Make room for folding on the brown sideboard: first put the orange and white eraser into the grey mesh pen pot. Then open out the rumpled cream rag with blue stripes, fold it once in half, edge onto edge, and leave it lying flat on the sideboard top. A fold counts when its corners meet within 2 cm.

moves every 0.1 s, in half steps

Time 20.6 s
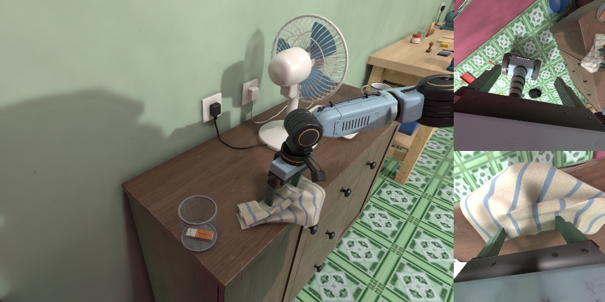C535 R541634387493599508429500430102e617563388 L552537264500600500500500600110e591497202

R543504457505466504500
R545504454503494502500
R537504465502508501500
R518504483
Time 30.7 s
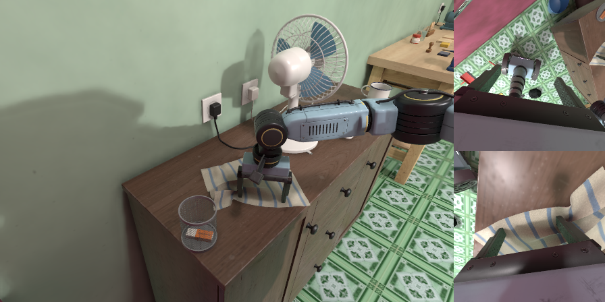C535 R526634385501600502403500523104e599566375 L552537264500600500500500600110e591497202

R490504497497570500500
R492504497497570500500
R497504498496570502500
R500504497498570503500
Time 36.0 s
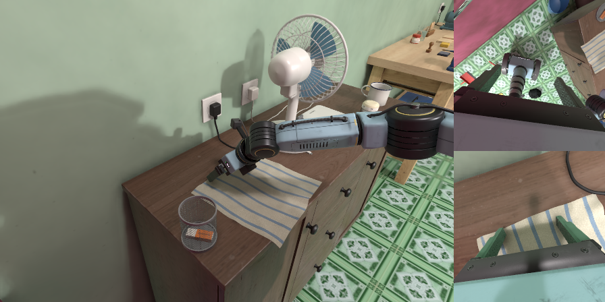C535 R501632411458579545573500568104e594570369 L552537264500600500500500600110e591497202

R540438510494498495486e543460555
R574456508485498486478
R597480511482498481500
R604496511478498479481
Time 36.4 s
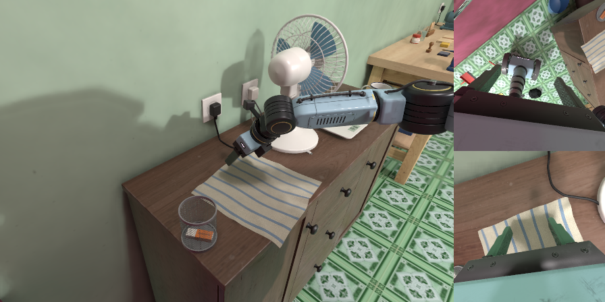C535 R511621413462584539572501569074e607563382 L552537264500600500500500600110e591496202

R609504512477498478500
R608504509478496479486
R598504509482496481500
R577502508485498484500
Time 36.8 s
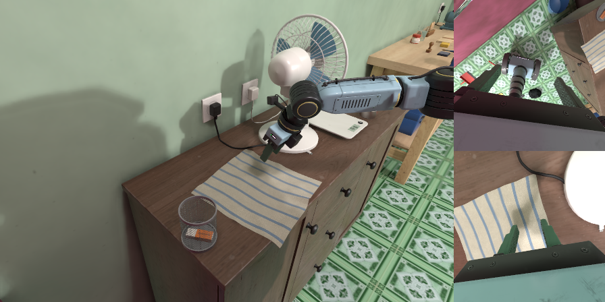C535 R536621416476594524571500571046e622560391 L552537264500600500500500600110e591496202

R545502504490500490500
hold
R503502500498500499500
R500500500
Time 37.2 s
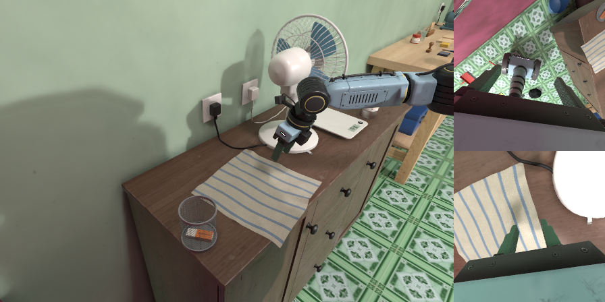C535 R542622416480596519570501571046e626559392 L552537264500600500500500600110e591496202

hold
R499504502500498500496
R500526507500492500500
R502548511500486500500
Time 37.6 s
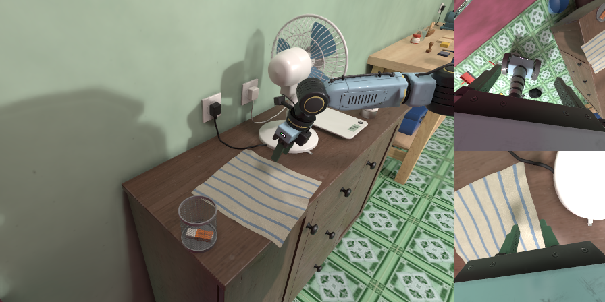C535 R542622417480596519569501572042e625559392 L552537264500600500500500600110e591496202

R503550512500486500500
R503540510500488500500
R502530504
R500520500500498500497
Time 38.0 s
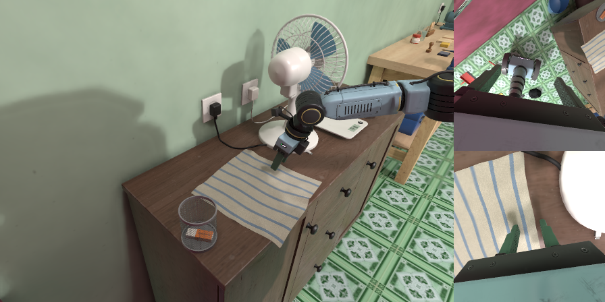C535 R542632419478596517562501578042e624562391 L552537264500600500500500600110e591496202

R498510499500500500497
R496504495500500500485
R492504491
R493504490501500498490
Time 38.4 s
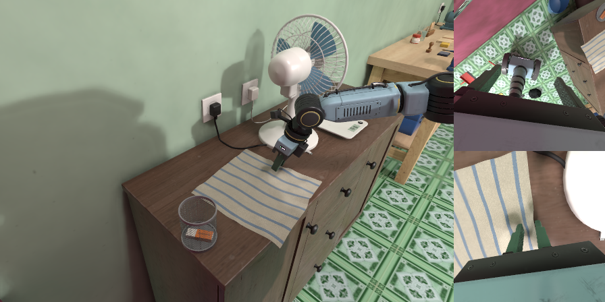C535 R541634418478596517562501578024e624563391 L552537264500600500500500600110e591496202

R491504488501500498490
R493506490500500500492e491496498
R495506494500500500493
hold
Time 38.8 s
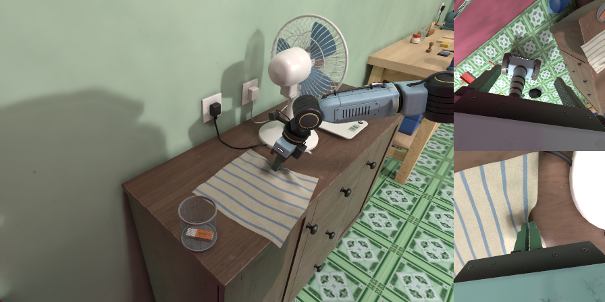C535 R540634416478596517562501578005e622562390 L552537264500600500500500600110e591497202

R498506499498500499495
hold
hold
hold
hold
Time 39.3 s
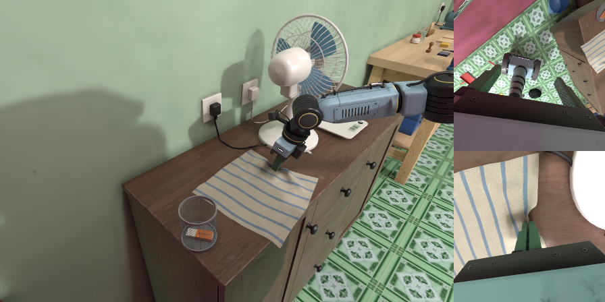C535 R540634416478596516562501578002e622562390 L552537264500600500500500600110e591497202

R490480487
R479456474
R469440461
R463440452
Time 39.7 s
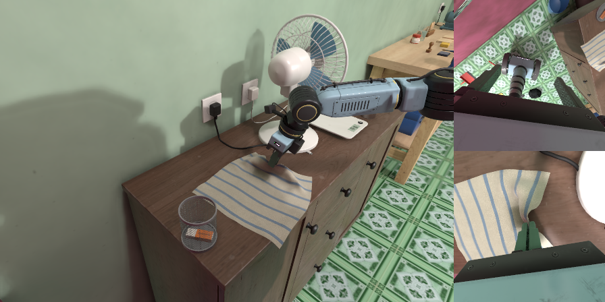C535 R535624410478596516562501578002e620561390 L552537264500600500500500600110e591497202

R464452455
R466470459
R462480451
R453488442
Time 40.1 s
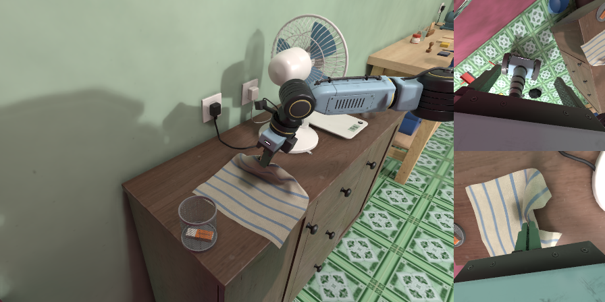C535 R527618399478596516562501578002e614560387 L552537264500600500500500600110e591497202

R447502435
R446514432
R455520443502500501500
R469518459
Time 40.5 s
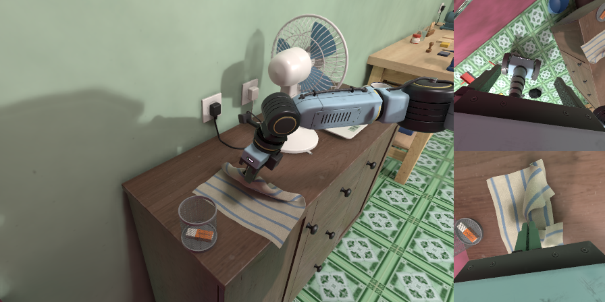C535 R516621386478596517562500578002e603562380 L552537264500600500500500600110e591497202

R484512478
R495504494
hold
hold
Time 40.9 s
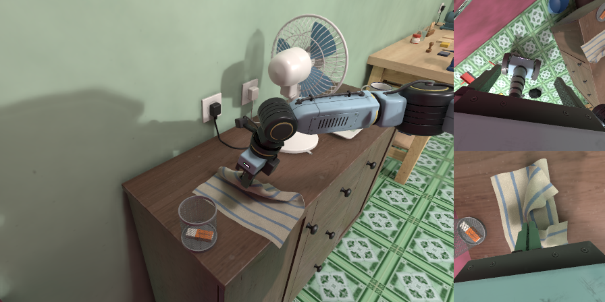C535 R515622384478596517562500578002e601563378 L552537264500600500500500600110e591497202

hold
R500500500
R495502496
R482506481e479496484
R470512470
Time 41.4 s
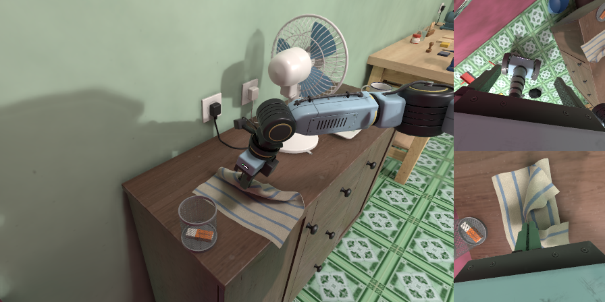C535 R513622383478596517562501578002e600563376 L552537264500600500500500600110e591497202

R469524469
R476534475
R485536484
R491530488
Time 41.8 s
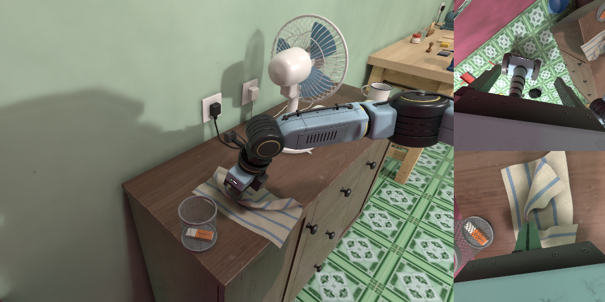C535 R508628377478596517562500578002e594566370 L552537264500600500500500600110e591497202

R496516495
hold
hold
hold
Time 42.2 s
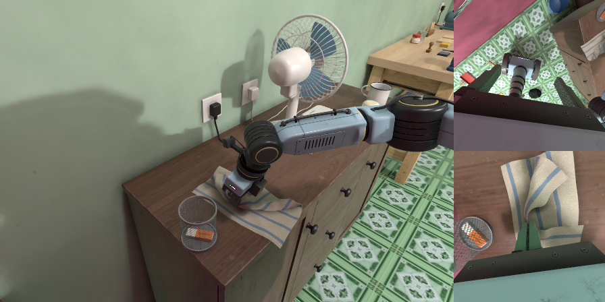C535 R507630377478596517562500578002e593567369 L552537264500600500500500600110e591497202

R500500500500500500526
hold
hold
hold
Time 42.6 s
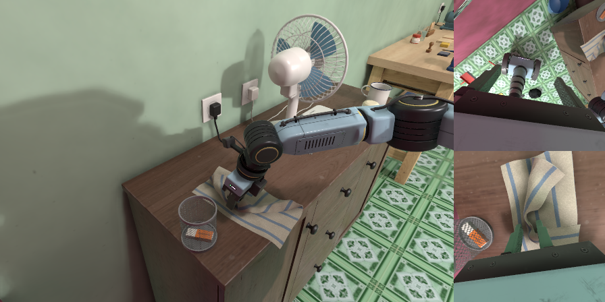C535 R507630377478596517562500578028e593567369 L552537264500600500500500600110e591497202

hold
hold
R500474500497508498500
R500452503496520495500
R504454508493538492500
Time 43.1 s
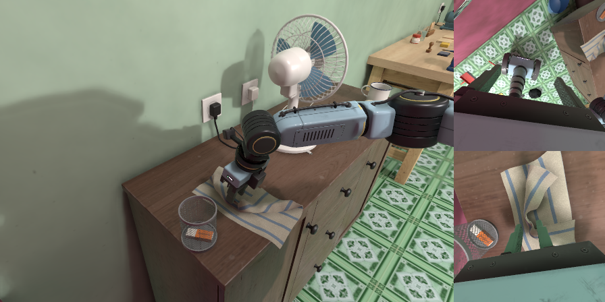C535 R508624377482597517570500571028e592565369 L552537264500600500500500600110e591497202

R510472517488552489500
R512486521486560489500
R513494522484562491500
R513496522482562494500
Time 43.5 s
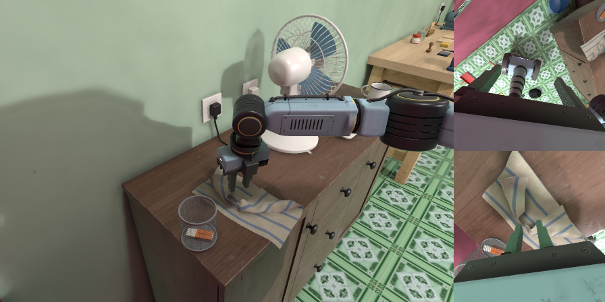C535 R510621382496599510594501533028e586562362 L552537264500600500500500600110e591497202

R513498520484558495500
R509500512491536498500
hold
R500500503
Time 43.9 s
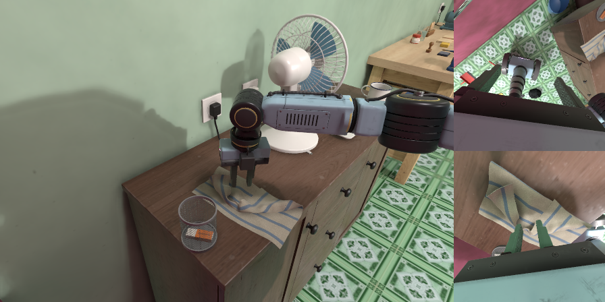C535 R512621384499600505599501512028e584561359 L552537264500600500500500600110e591497202

R501500506498508499500
R504498508493524500500
R509498512490534500500e478488466
R514498515487542500500e486488479
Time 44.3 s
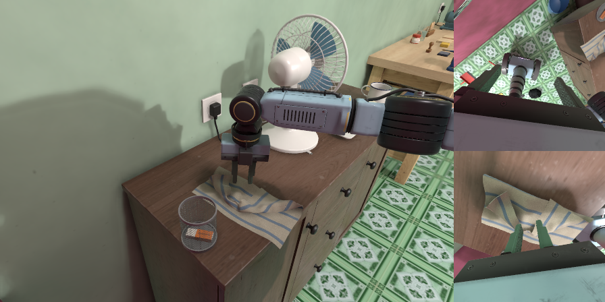C535 R513621386499600499600501493028e581559354 L552537264500600500500500600110e591497202

R516500515484552501500e504494508
R513498522485558504497e517500530
R509500524482560507500e534510548
R510500523483562510500e553528575
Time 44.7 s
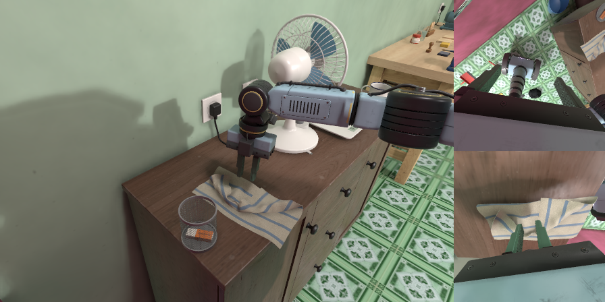C535 R516621390493599488587500451025e584559359 L552537264500600500500500600110e591497202

R513500522484562511500e570534583
R512496521487552510500
R508498509494528505500
hold
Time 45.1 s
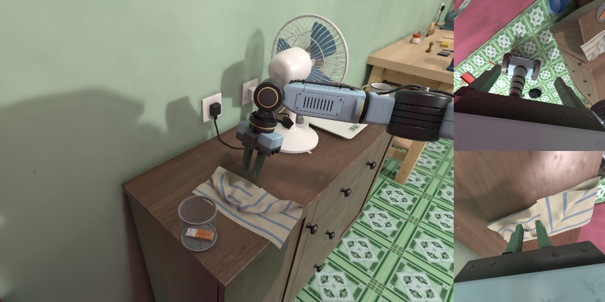C535 R518620393484598485568501427025e596565372 L552537264500600500500500600110e591497202

R498500499
hold
R500500500499500502500
hold
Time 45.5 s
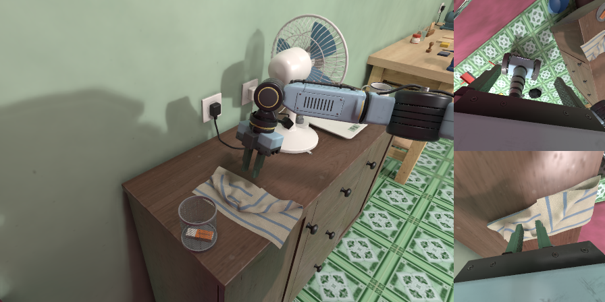C535 R518620393483597485568501427025e596565373 L552537264500600500500500600110e591497202

hold
R500528500500498500503
R498554499501496498505
R498558499501496498500
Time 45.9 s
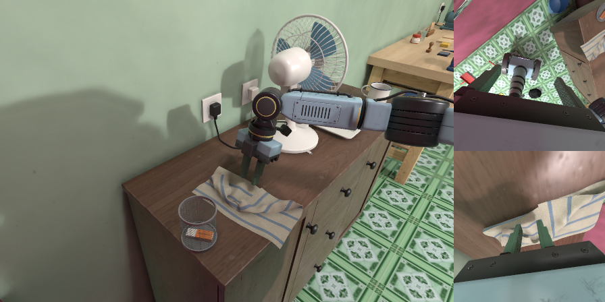C535 R518627393484598485570500428030e594567371 L552537264500600500500500600110e591497202

R499544502500496500500
R502532501
R500522500
hold
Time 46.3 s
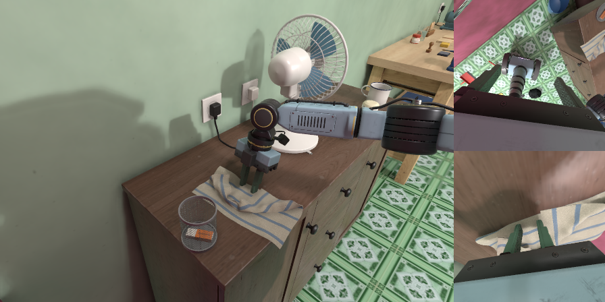C535 R518634393484597484571500429030e592569367 L552537264500600500500500600110e591497202

hold
hold
hold
R513504502508474493500
R526506505514446488500
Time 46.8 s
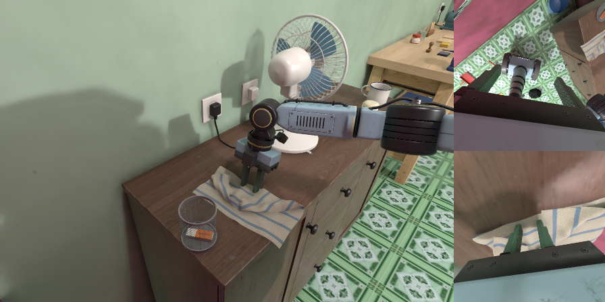C535 R519634393487598485576500435030e590568365 L552537264500600500500500600110e591497202

R532506504516434489500
R530506503512434494500
R528506499508434496500
R523504492506432499500
